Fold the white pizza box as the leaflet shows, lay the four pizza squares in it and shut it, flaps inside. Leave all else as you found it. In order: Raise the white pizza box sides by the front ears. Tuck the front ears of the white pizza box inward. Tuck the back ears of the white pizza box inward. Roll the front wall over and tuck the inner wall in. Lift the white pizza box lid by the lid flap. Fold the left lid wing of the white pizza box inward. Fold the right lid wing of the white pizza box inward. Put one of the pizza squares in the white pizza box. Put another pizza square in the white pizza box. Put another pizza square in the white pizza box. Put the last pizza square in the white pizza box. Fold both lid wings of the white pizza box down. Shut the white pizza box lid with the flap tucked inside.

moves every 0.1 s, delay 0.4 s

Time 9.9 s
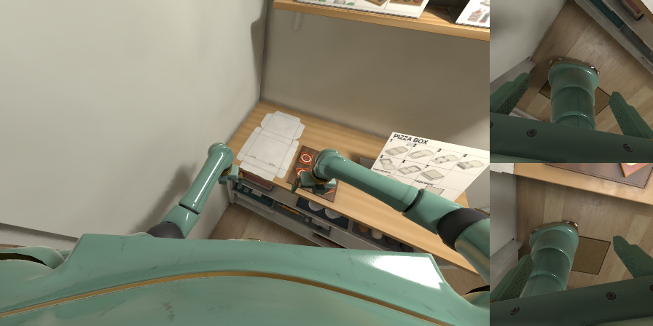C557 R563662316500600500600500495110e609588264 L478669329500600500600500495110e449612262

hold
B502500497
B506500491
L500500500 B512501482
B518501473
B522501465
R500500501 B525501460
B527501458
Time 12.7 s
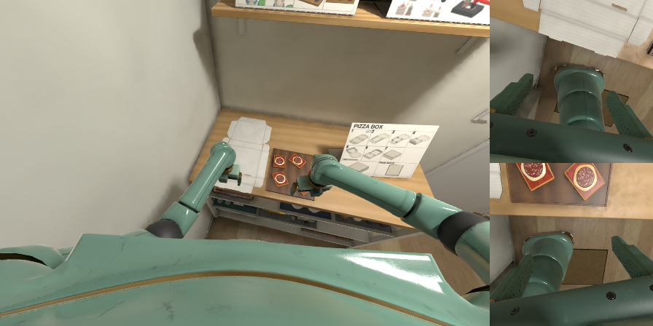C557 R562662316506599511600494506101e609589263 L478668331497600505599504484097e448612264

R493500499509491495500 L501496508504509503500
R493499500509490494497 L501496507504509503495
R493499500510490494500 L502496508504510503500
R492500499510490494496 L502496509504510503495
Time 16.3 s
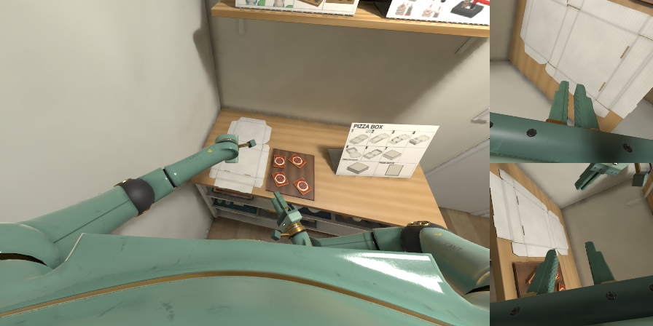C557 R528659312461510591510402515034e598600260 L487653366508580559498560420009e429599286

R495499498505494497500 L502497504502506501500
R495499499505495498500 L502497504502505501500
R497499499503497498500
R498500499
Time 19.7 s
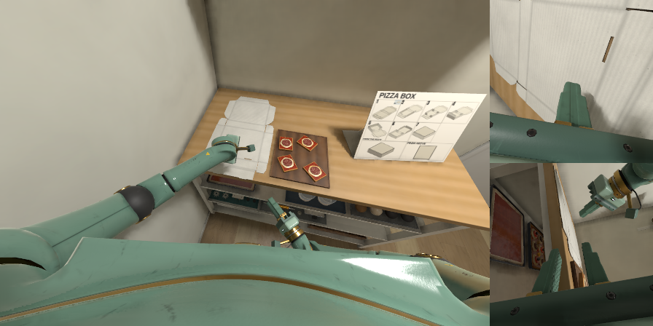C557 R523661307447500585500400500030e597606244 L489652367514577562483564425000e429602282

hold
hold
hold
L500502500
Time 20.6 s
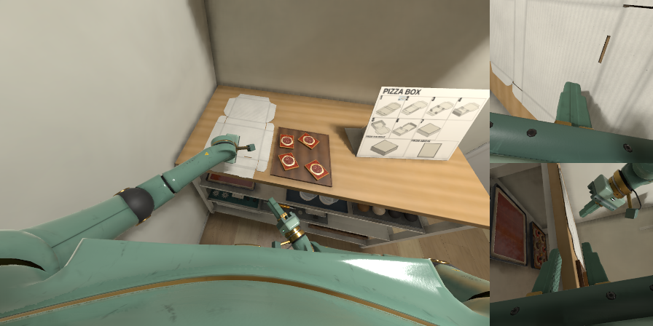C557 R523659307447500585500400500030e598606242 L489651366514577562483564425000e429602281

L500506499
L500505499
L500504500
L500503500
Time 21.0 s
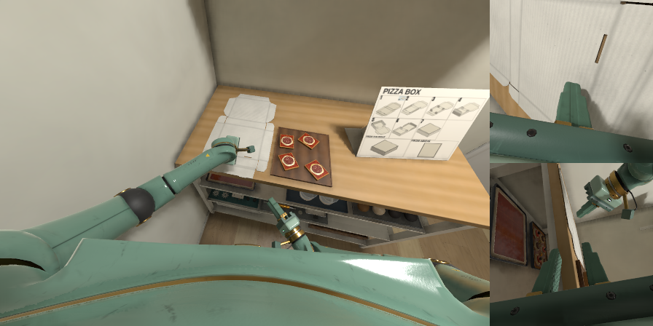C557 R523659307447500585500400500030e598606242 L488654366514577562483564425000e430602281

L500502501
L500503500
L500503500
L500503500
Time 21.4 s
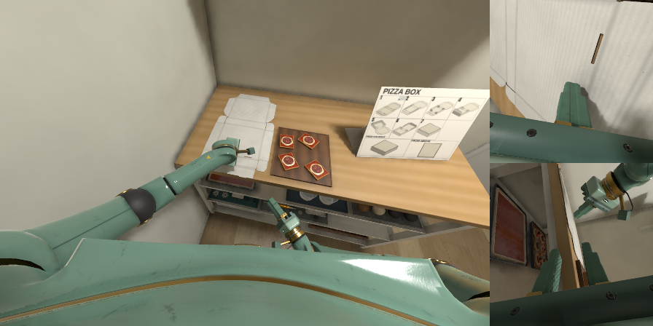C557 R523659307447500585500400500030e598606242 L489656366514577562483564425000e430603280

L500503500
L500503500
L499504499
L499503499
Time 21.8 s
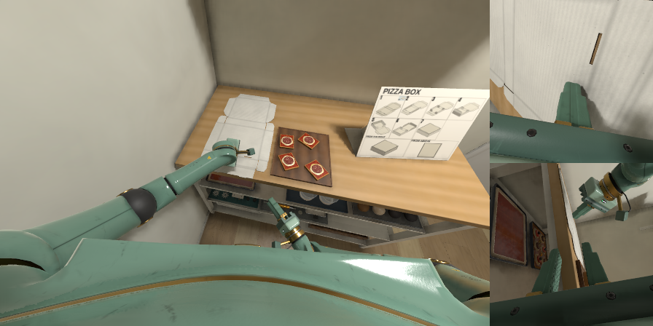C557 R523659307447500585500400500030e598606242 L489657366514577562483564425000e431603280

L499503499
L500503500
L500500500
hold
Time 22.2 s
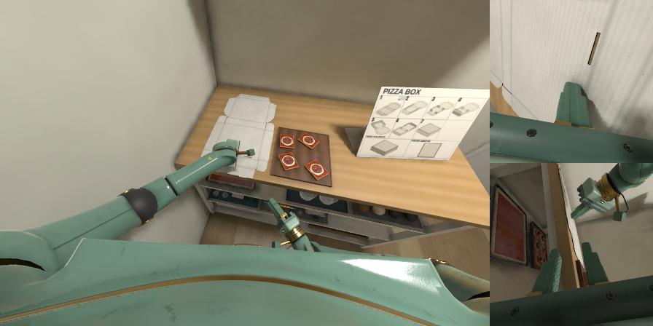C557 R523659307447500585500400500030e598606242 L488659366514577562483564425000e431603280

hold
hold
hold
hold
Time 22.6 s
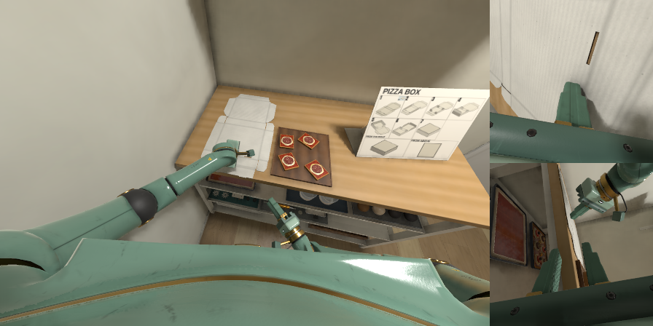C557 R523659307447500585500400500030e598606243 L488659366514577563483564425000e431603281

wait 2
L500501500
L500502500
hold
L499502497
L499502494
L498502491
L497503489
L496503488
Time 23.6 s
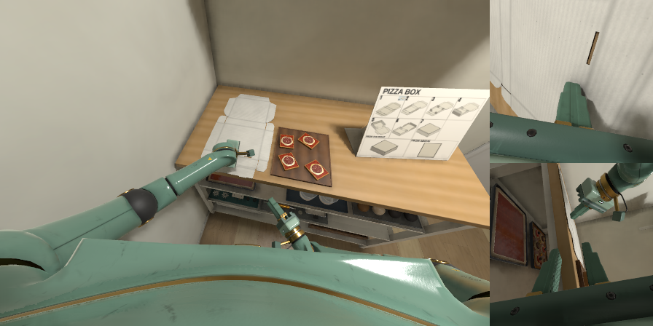C557 R523659307447500585500400500030e598606243 L488659366514577563483564425000e431603281

L496502487
L496502486
L497502486
L497502485
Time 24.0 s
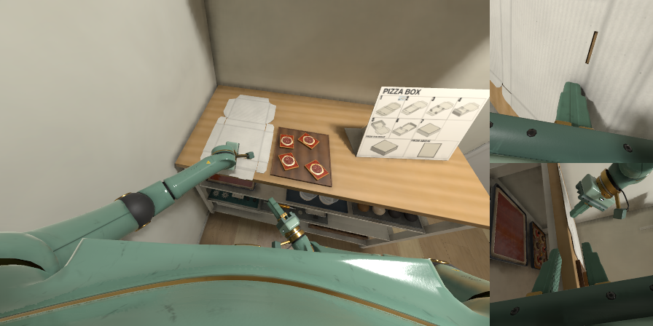C557 R523659307447500585500400500030e598606242 L488659363515576563483565426000e429604278

L497502484
L496502484
L496503485
L496503485
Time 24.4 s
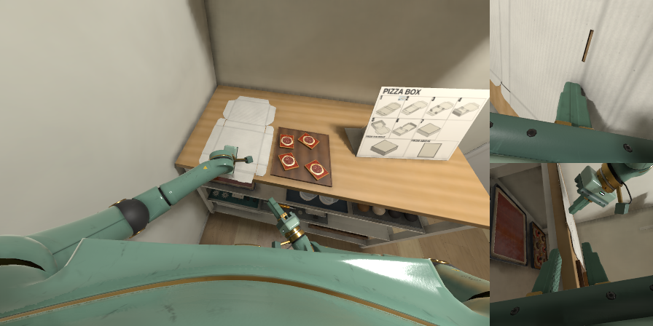C557 R523659307447500585500400500030e598606242 L487659358514576563483565426000e426606275

L496503485
L496503486
L496502486
L497503487
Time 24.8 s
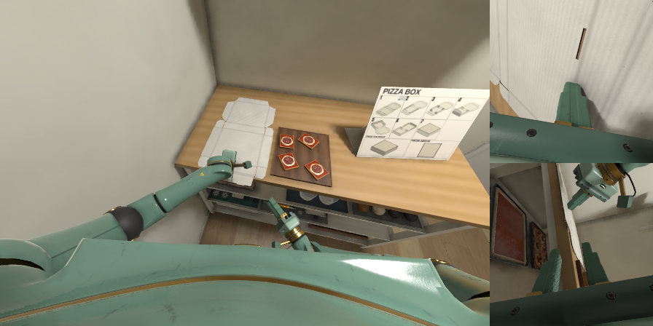C557 R523659307447500585500400500030e598606242 L485659352515576563483565426000e423607271

L497503488
L497503490
L498503491
L499503494
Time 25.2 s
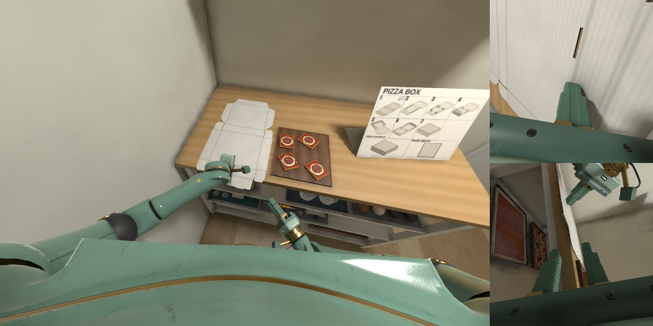C557 R523659307447500585500400500030e598606242 L484659347515576563483565426000e421609267

hold
hold
L499502498
hold
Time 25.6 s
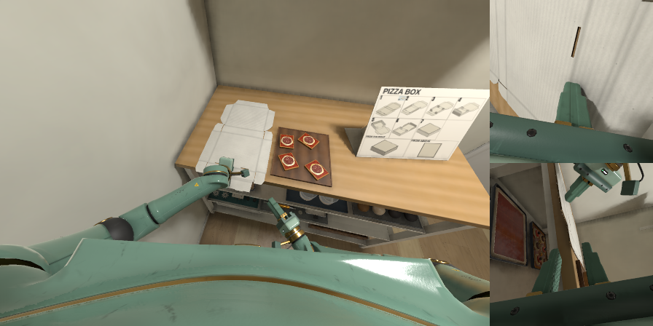C557 R523659307447500585500400500030e598606242 L483659344514576563483565426000e419609264

L499502497
L499503495
L499503493
L498503492
L498502492
L498502492
L497502491
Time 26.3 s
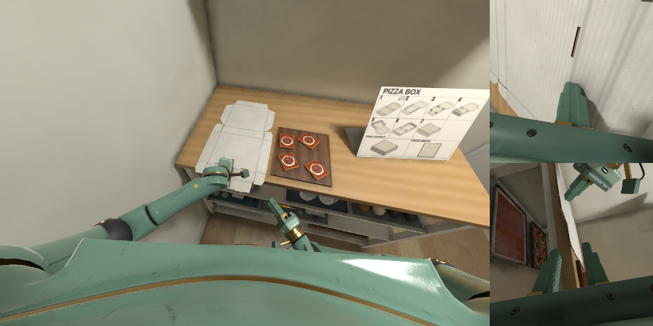C557 R523659307447500585500400500030e598606242 L483659343514576563483565426000e419609263

L497502491
L497502493
L498502495
hold
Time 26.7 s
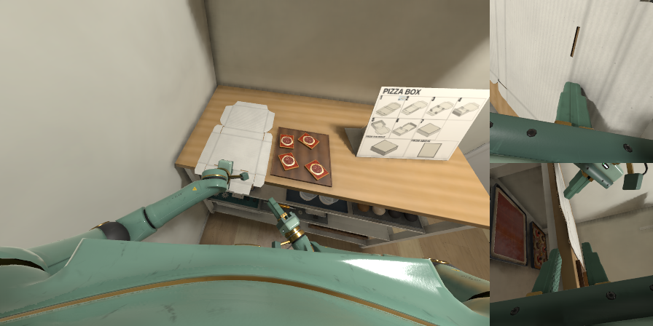C557 R523659307447500585500400500030e598606242 L483659340514576563483565426000e417610262

L500502498
hold
hold
Le503503495
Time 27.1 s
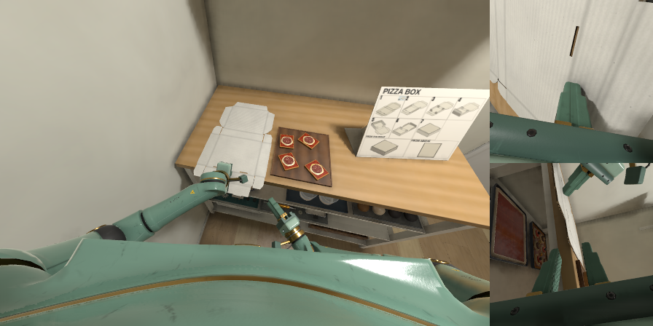C557 R523659307447500585500400500030e598606242 L482659338514576563483565426000e416610260

Le510508485
Le517511478
Le521511476
Le521509477
hold
Le507502493
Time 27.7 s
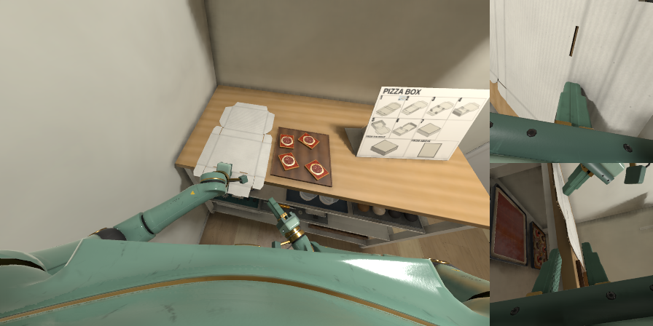C557 R523659307447500585500400500030e598606242 L482659338514576563483565426000e418611257

hold
hold
hold
R500500501 L500498499
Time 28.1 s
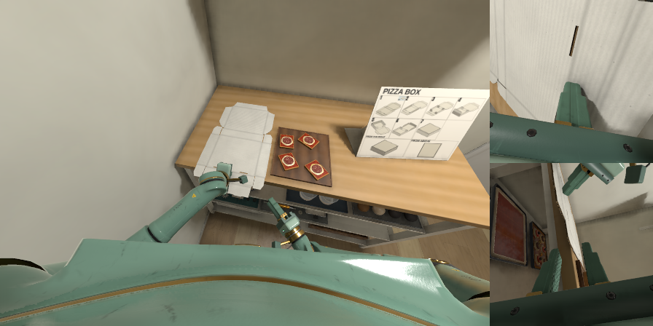C557 R523659307447500585500400500030e598606243 L482659338515576563483564425000e425615250

R499500502 L499495499500500500514
R498500503 L495493500502498500507
R498500502 L489493500503496500500
R498500502 L485490501503495499500
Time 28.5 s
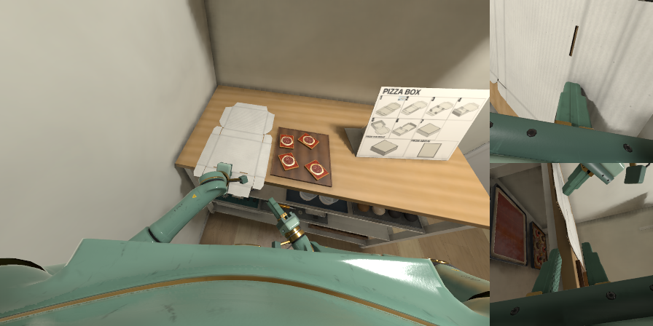C557 R523659307447500585500400500030e598606242 L482659338514576563483564425000e426615249

R499500503 L483489501504495499509
R499500504 L480490500507495499500
R499500504 L476492499510495499504
R498501503 L473494496512495499500
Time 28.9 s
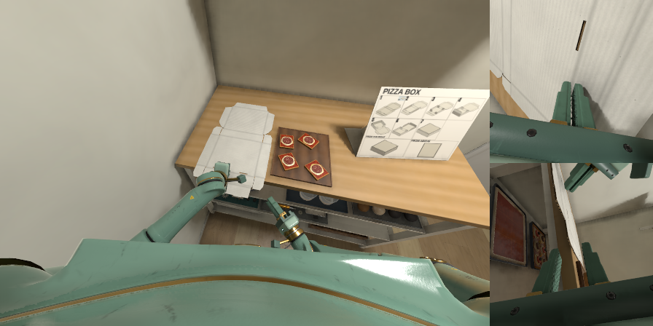C557 R522659308447500585500400500030e597606243 L479656338512575565486566427004e425615247

R498501504 L472495495513496499503
R498501504 L471496495513496499500
R497501505 L470496496512495500503
R497501504 L470496496512495500500
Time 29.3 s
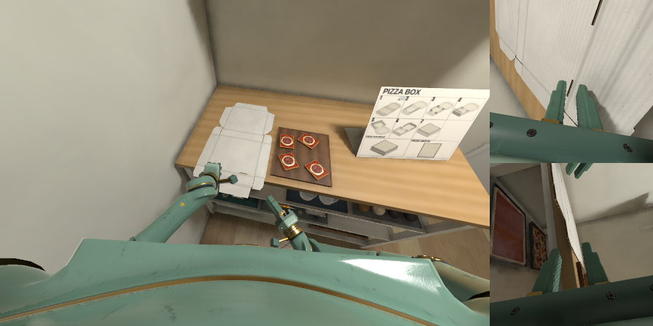C557 R522659309447500585500400500030e596606244 L470653337509567574492574433016e420615242

R498501504 L471496496512495499503
R498501504 L473498495513495499500
R498501505 L476498495513496499500
R498501505 L481501495513499499500
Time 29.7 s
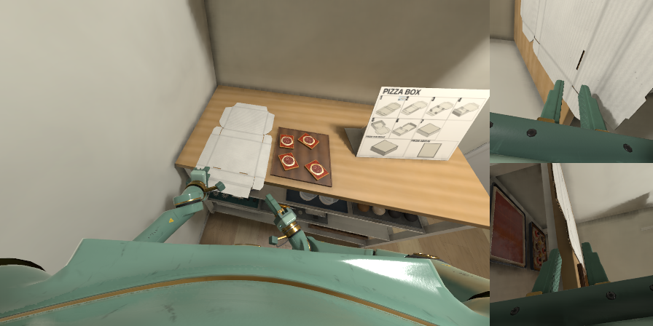C557 R521660311447500585500400500030e595607245 L458651335504553585496585447022e413613233

R498501504 L486502495513502499503
R498500504 L492506495513504500500e507500487
R498500504 L495508495513505500500
R499500504 L497509495513505500500
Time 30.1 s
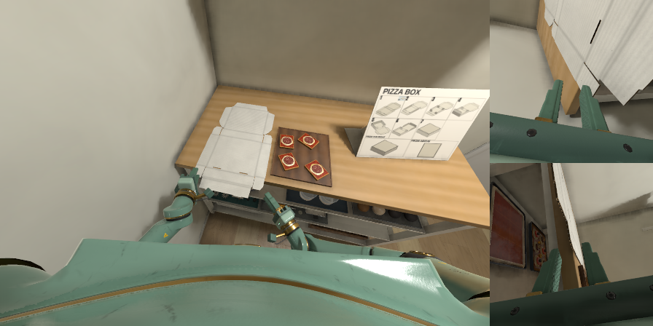C557 R520660313447500585500400500030e594607246 L447650334500537593500593463025e411612223

R499501504 L496508495514505499500
R498501504 L496507496514505499500
R498500503 L497507497513506499505
R498500502 L500509499508507499500
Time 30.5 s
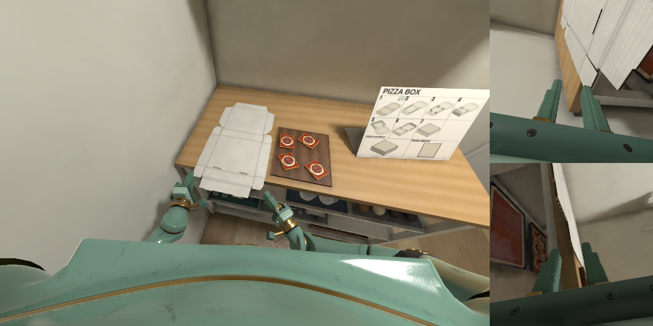C557 R519661315447500585500400500030e593608247 L443653332505520598499598480028e413611218

R499500502 L502511501503507499500
R498501503 L503512503501506500497
L503512504500506500500
L502508503
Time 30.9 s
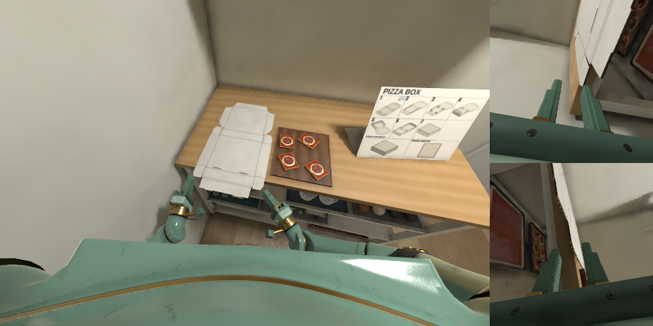C557 R518661316447500585500400500030e592608248 L442656330513501599499600499033e407610226

R500500500
hold
L500500500
hold
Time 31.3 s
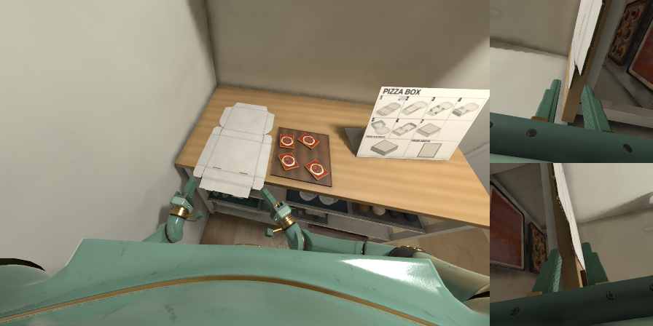C557 R518661317447500585500400500030e591608249 L443661331522500598500600500030e406610233

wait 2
R498500503500500500497 L501499504500501500497
R496500507500500500504 L502499508500501500495
R495499509 L503499511500500500500
R495499509 L504500510500500500497
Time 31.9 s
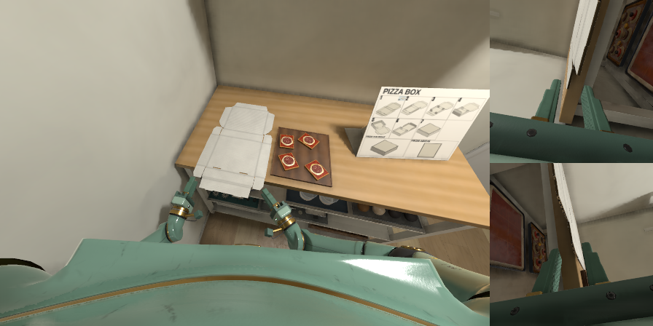C557 R518661317447500585500400500030e591608249 L443662331522500598500600500030e406610234

R495499509 L503499510
R495499509500500500495 L503499510500500500497
R495499509 L502499511
R495499509500500500497 L502500510500500500497
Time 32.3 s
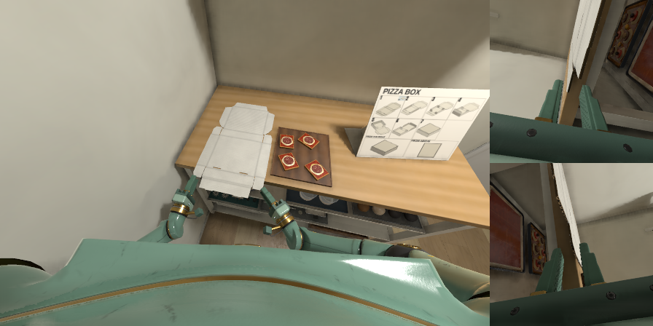C557 R516661320447500585500400500024e589608250 L444661334523500597500600500025e406610236

R495499509 L503499510
R495499508 L503499509
R497500505 L502500506
hold
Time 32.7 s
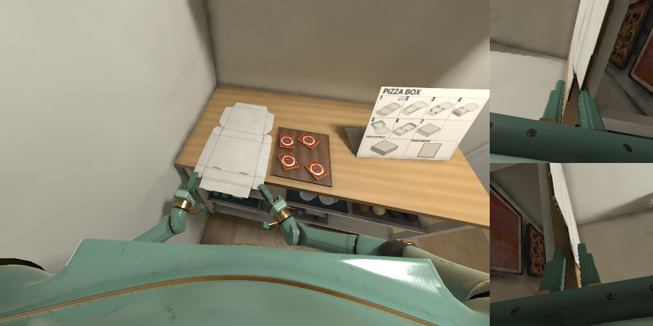C557 R514661323447500585500400500019e587609252 L445661338523500597500600500019e408611239

L500500500
R500499499500500500495 L500500499500500500495
hold
R500500500500500500497 L500500500500500500497
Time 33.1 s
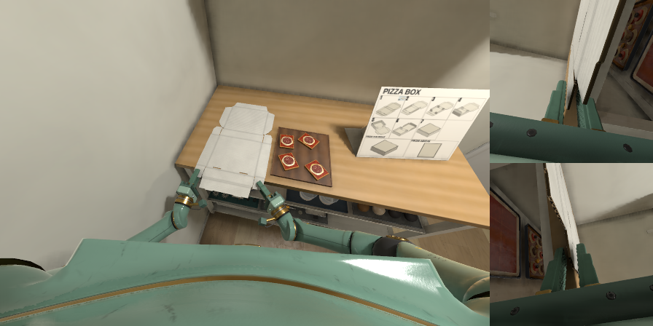C557 R512661327447500585500400500016e585609254 L446661342523500597500600501016e409611242

hold
R500500500500500500497 L500499500500500500497
hold
hold
